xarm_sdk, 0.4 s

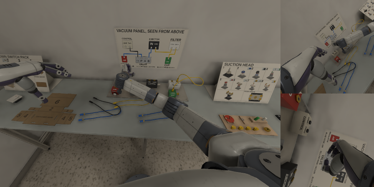R 767 -112 192, 50 -79 -36, 86 49 12, 12, tips 17 28 106, 17 66 107, 6 44 74, -10 40 66, -22 39 59. L 459 220 377, 26 -22 -94, -72 60 -35, 96, tips 15 12 123, 21 -106 124, 4 -106 125, -13 -107 122, -28 -104 102. Base. Head -13 46. Camera 128 -18 616, 68 -16 -72, -23 -97 0
right.set_servo_cartesian([767.4, -111.6, 192.0, 161.5, 67.7, 102.4])
right.set_gripper_position(103)
right.move_thumb(16.8, 28.3, 106.0)
right.move_index(17.4, 66.2, 107.5)
right.move_middle(6.5, 43.6, 73.8)
right.move_ring(-9.7, 40.2, 65.8)
right.move_little(-21.7, 39.2, 59.3)
left.set_servo_cartesian([458.9, 220.3, 377.0, -159.8, -0.1, -130.0])
left.set_gripper_position(850)
left.move_thumb(15.0, 12.0, 123.1)
left.move_index(21.1, -105.7, 124.2)
left.move_middle(4.0, -106.2, 125.3)
left.move_ring(-12.5, -106.9, 121.5)
left.move_little(-28.1, -104.4, 102.2)
base.move(0.0, 0.0, 0.0)
head.move(-13.2, 45.9)

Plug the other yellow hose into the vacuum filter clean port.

right.set_servo_cartesian([760.0, -102.5, 190.8, 164.7, 63.6, 104.8])
right.set_gripper_position(105)
right.move_thumb(16.8, 28.2, 106.0)
right.move_index(16.7, 66.6, 107.6)
right.move_middle(6.4, 43.1, 73.8)
right.move_ring(-9.8, 40.2, 65.4)
right.move_little(-21.6, 39.2, 59.3)
left.set_servo_cartesian([459.0, 220.2, 377.0, -159.8, -0.1, -130.0])
head.move(-13.3, 45.9)
